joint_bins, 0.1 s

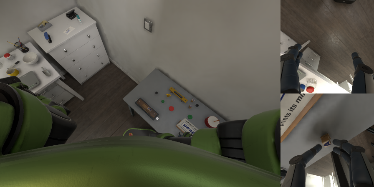R joints 90 -26 92 29 -89 73, 112 -318 41, -16 21 -97, -96 -27 10, 28, tips 0 -23 146, 12 22 147, -12 22 147. L joints 65 31 64 -38 -110 -74, 251 741 262, 0 0 -100, -100 0 0, 126, tips 0 75 145, 12 -74 147, -12 -74 147. Torso joints 828. Base. Camera 90 7 1029, 39 3 -92, 8 -100 0

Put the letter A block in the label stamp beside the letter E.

128 128 127 128 129 127 57 128 128 128 128 128 128 128 128 128 128 128 128 128 128 128 255 128 128 128 128 128 128 128 128 128 128 128 128 128
